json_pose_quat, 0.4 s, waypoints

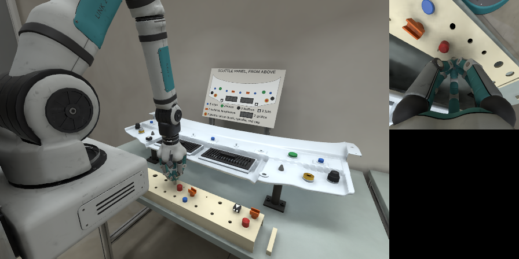R 420 36 80, 9 1 -100, 31 95 4, 4, tips 0 -9 146, 9 -3 147, 6 8 146, -6 8 147, -9 -3 147. Base. Camera -66 -357 485, 80 50 -33, 53 -85 1
{"arm": {"position": [0.420, 0.036, 0.080], "rotation": [0.043, 0.160, 0.986, 0.013], "gripper": 0.004, "thumb": [0.000, -0.009, 0.146], "index": [0.009, -0.003, 0.147], "middle": [0.006, 0.008, 0.146], "ring": [-0.006, 0.008, 0.147], "little": [-0.009, -0.003, 0.147]}, "base": [0.000, 0.000, 0.000]}

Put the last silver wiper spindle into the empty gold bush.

{"arm": {"position": [0.418, 0.027, 0.130], "gripper": 0.027, "thumb": [0.000, 0.016, 0.128], "index": [-0.025, 0.008, 0.117], "middle": [-0.015, -0.018, 0.117], "ring": [0.015, -0.021, 0.117], "little": [0.026, 0.007, 0.117]}}
